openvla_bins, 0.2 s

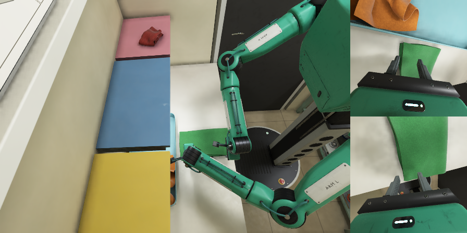R 278 182 978, 0 29 96, -4 -96 29, 50. L 67 205 985, -3 17 99, -8 -98 17, 50. Base. Camera 1027, -8 -50 -86

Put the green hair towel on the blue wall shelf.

128 130 134 127 128 128 123 128 130 134 120 129 127 122 128 128 128
